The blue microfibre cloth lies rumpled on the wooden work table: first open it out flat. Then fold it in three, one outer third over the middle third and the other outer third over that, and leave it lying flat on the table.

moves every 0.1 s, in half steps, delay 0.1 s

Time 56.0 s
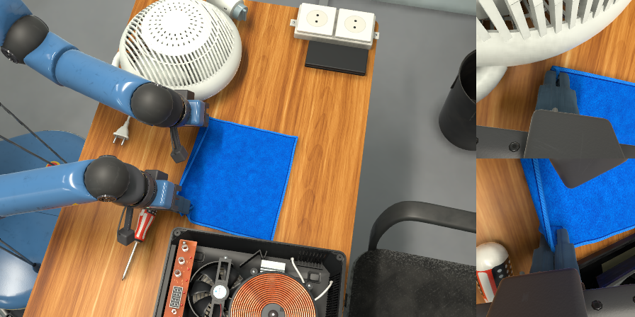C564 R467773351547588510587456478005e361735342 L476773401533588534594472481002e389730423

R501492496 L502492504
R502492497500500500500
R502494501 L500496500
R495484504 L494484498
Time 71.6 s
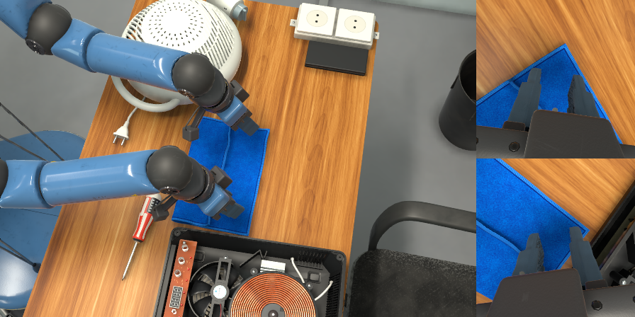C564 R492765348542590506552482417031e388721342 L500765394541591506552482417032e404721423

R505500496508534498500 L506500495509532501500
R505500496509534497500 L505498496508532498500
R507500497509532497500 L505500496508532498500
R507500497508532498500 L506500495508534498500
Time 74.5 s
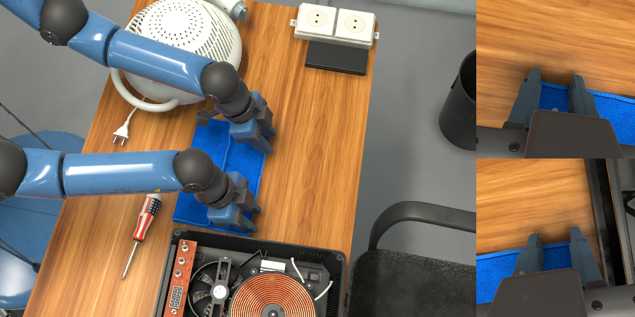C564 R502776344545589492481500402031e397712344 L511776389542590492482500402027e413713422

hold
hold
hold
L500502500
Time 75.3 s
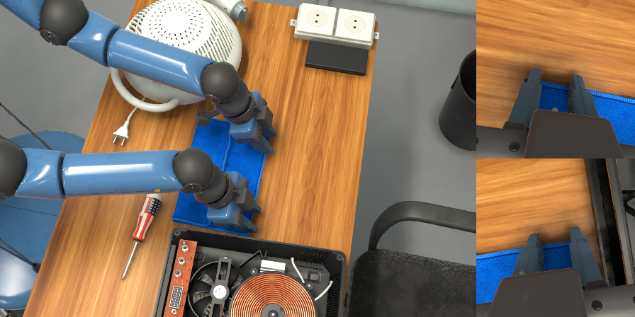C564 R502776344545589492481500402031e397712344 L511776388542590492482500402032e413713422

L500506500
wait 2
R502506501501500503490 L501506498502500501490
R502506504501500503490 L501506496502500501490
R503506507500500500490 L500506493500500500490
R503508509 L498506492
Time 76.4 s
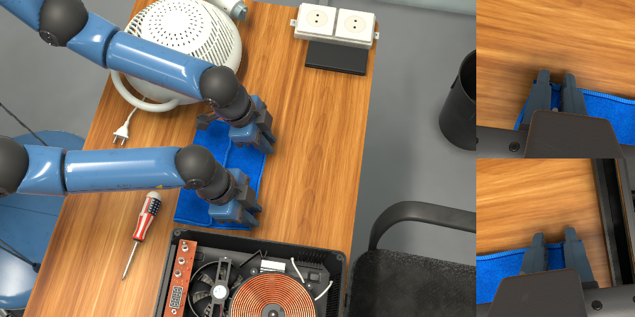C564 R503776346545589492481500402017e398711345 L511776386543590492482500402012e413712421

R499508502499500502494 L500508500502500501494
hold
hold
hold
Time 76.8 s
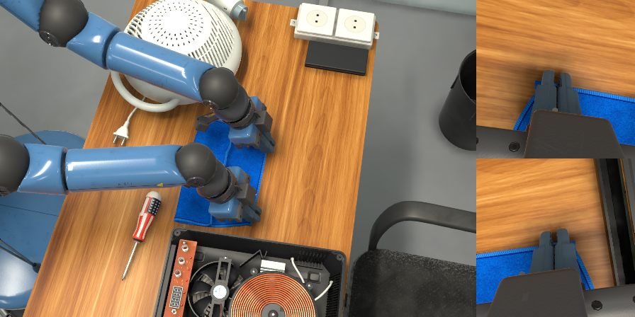C564 R503776347545589491481500402006e398711346 L511776386542590493482501402006e413712421

L501508503499500502490
R500508500502500501490
hold
hold
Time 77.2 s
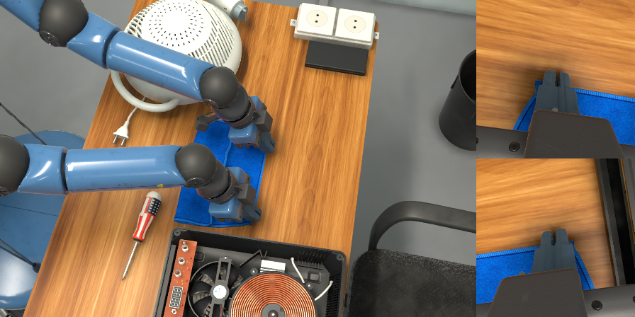C564 R503776347545589492481501402003e398711346 L511776386542590492482500402003e413712421

R497494501 L499494502
R494478501 L493478503503500499500
R489460502499498497500 L487458505502500497500
R479448502499498494500 L477450508503500495500
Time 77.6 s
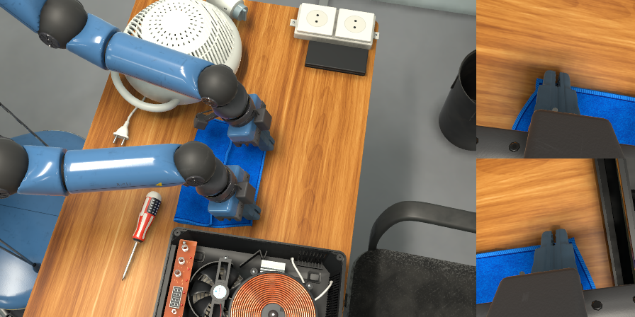C564 R503773347545589492481501402003e397712346 L510773386542590493482501402003e412714421

R469452506499500494500 L468452507506500492500
R464462507500500493500 L461460507507500490500
R455474508498500492500 L454474510508500489500
R450486509500500490500 L448486512509500487500
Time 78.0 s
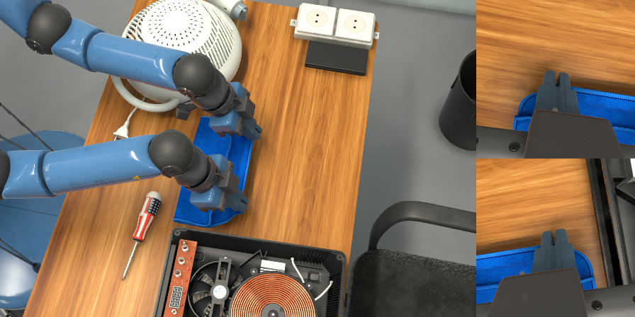C564 R495763348550586493482502402003e389720346 L502763388548587496481505402003e404721423

R447504510500500490500 L443504512512500486500
R447520510500500490500 L446520511511500488500
R459530506498500492500 L460530509507500490500
R474534502499500494500 L477534506505500493500
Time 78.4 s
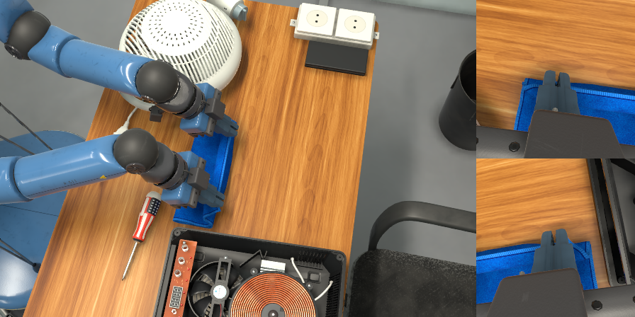C564 R484765350556582492482503402003e374730346 L490765390556583502482514403003e390730426

R487530501 L488532504
R494524501 L494526501501500498500
R498514499
L499504502
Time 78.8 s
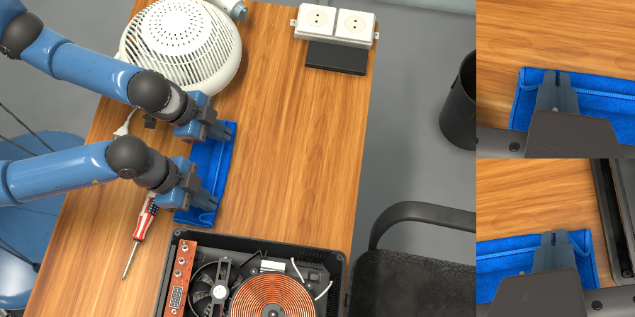C564 R481771351557582492482503402003e369732345 L488771390558581503482516403003e385733428

hold
hold
R500500500500500500529 L499498502502500501529
hold
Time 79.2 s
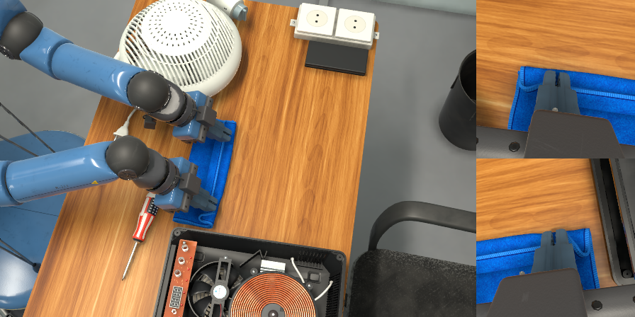C564 R481771351558581492482503402003e369732345 L488771390558581502482516403003e385733428

L502500501
hold
hold
R500498500
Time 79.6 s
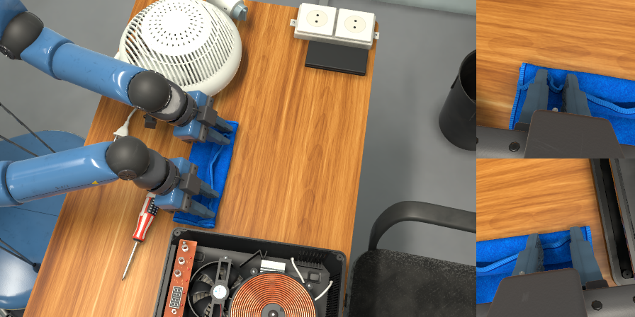C564 R481771350557581492482503402032e369732345 L488771390558582503482516403026e385733428

hold
hold
R497498501 L498498499
R492494502 L493492500
R485486504 L484484501
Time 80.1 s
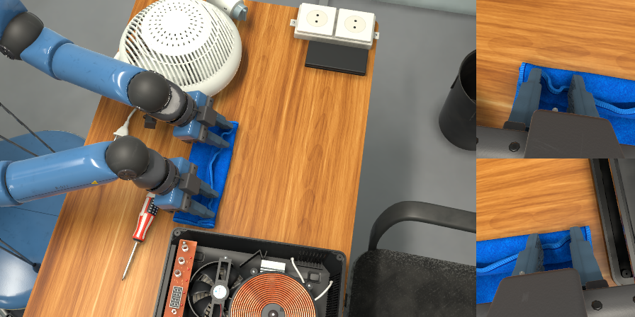C564 R481771350558581492482503402032e369732345 L488771390558582503482516403032e385733428

R479474505 L479474505
R478466504 L477466506
R483466503 L482464502
R489470502 L487470501
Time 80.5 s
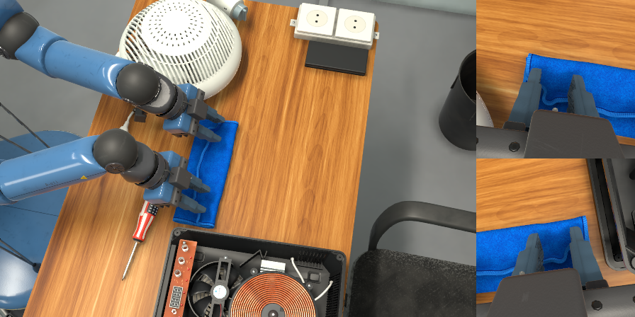C564 R477765351558581492482503402032e366734345 L483765391558581503482516403032e382734429

R492478502 L493476503
R496484502 L496482502
R498492503 L497488501
R499496502
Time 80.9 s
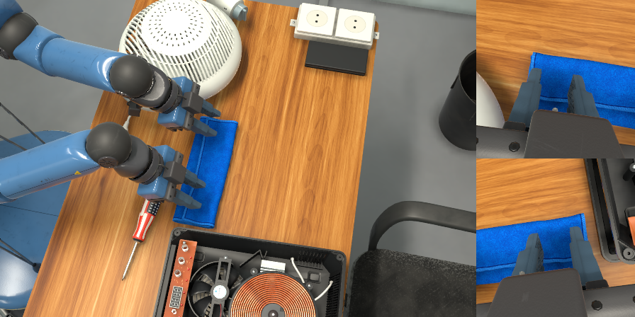C564 R475760352558581492482503402032e365734345 L482760391558582503482516403032e382734429

hold
hold
hold
R501508498501500506514 L502510501501498506514
R502516497503500514500 L503518502500498514500
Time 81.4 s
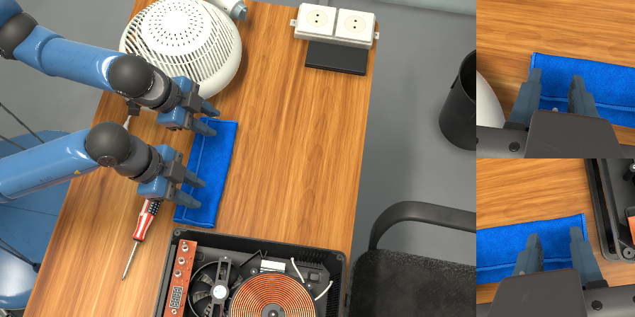C564 R475760352557582492482503402032e365734345 L482760391557582503482516403032e382734429

R502526497506500523500 L506526502500496522500
R502534497506500531500 L507534505499496529500
R502536497506498533500 L505538506500496532500
R498536499506498531500 L501538506501496530500
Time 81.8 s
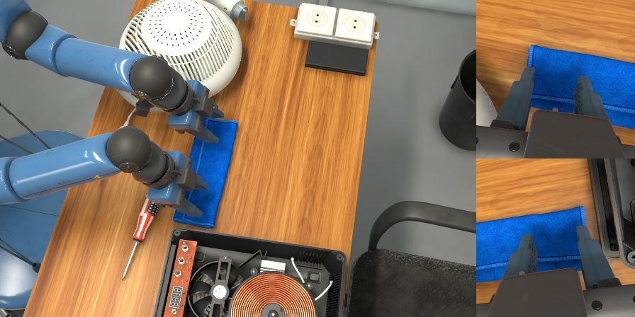C564 R476767351540591495482503402046e373730345 L483767392541591504482513402046e388731427

R486534500505500518500 L487536505501498520500
R474530502503500507500 L475530505
R471520504 L472522505
R478510504 L478512504
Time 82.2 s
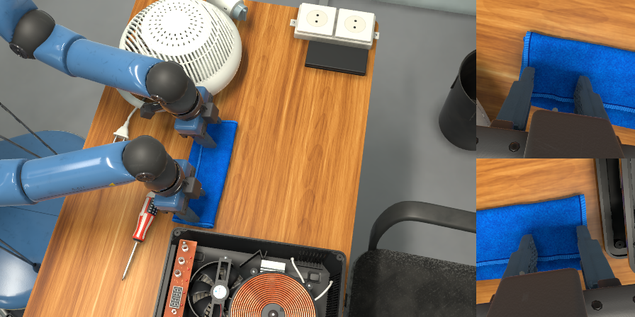C564 R472774351529596498482504402046e375729345 L479775393530595505482511402046e391730427

R489506502 L489506502
hold
R502502501
hold
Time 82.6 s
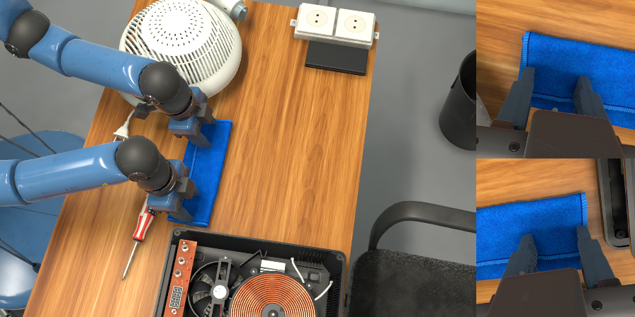C564 R470775352529596498482504402046e374730345 L478775394531595505482511402046e390730427

R500496500 L500502500
R500480500 L500486500
R498458499 L499464502
R490436490499500497500 L501440503498500499500
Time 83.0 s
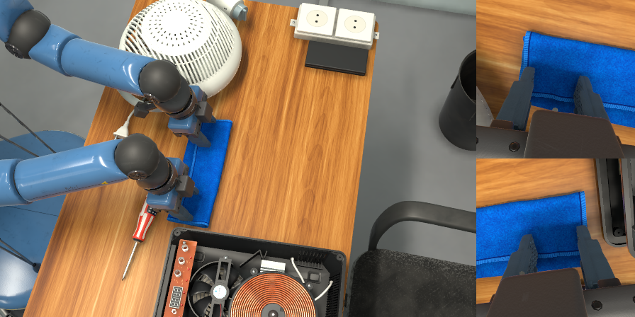C564 R470772352529596498482504402046e374730345 L478773394530595505482511402046e390730427

R476424478497498493500 L501426506497500498500
R464434460497494491500 L502428508495500494500
R453448445495492489500 L502436508493500493500
R447454439495490487500 L502442508492500494500
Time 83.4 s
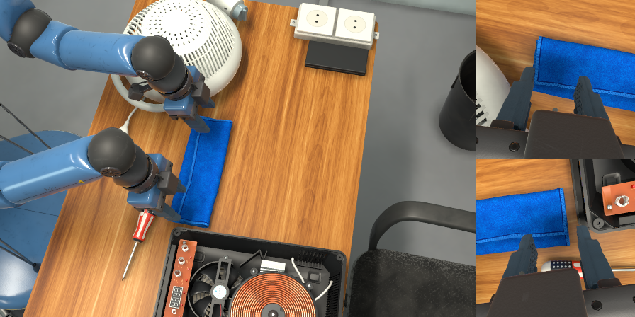C564 R462756343536593497486502401046e368733342 L478756395534594501482507402046e391730427

R447454439495490487500 L503446507490500493500
R453460445495492489500 L501452506493500493500
R459470454497494491500 L499460504495500494500
R468478466497496493500 L499470502495500497500
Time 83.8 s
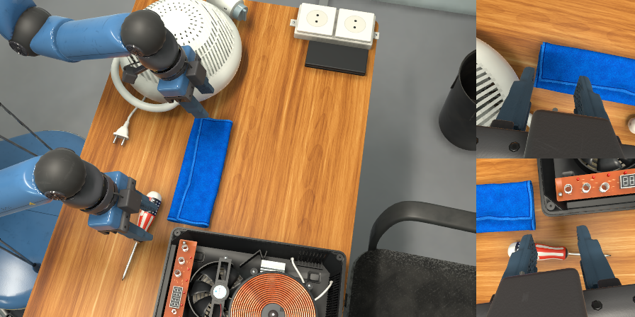C564 R452747331545589497492501400046e358737338 L478745397539592495482502402046e391730428

R477484474498498496500 L500478500497500498500
R487492486499498497500
hold
hold
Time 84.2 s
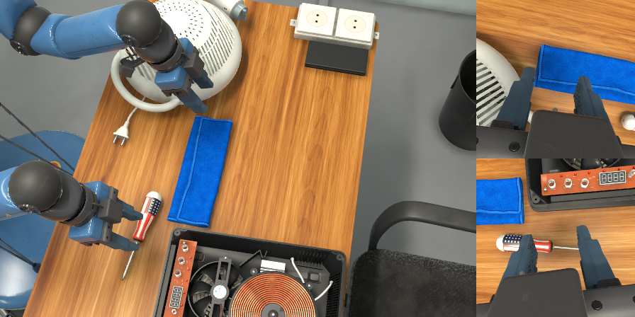C564 R449745328547588498494500400046e355737338 L478742397540592494482501402046e392730428

hold
hold
hold
hold
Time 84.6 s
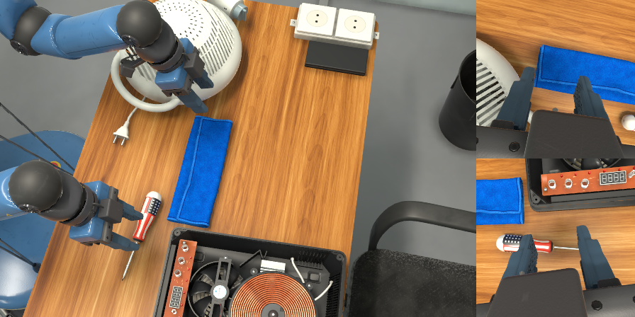C564 R449745328547588497494500400046e355737338 L478742397540592494482501402046e392730428

hold
hold
hold
hold
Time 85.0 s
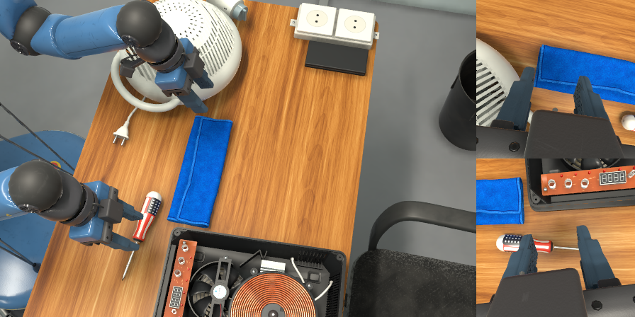C564 R449745328547588497494500400046e355737338 L478742397540592494482501402046e392730428

done
